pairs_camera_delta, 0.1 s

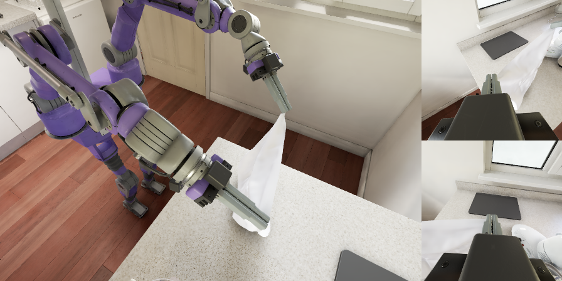R 89 141 431, 78 62 9, -46 66 -59, 1. L 194 -86 631, 44 90 -3, -85 41 -33, 1. Camera 1594, 0 -66 -75

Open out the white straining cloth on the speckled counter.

R: position x=+4 y=-14 z=-25 rotation rx=-2.3 ry=+4.3 rz=-2.0 grip=-1 | L: position x=+26 y=-9 z=-29 rotation rx=-5.8 ry=+0.3 rz=-4.9 grip=-1
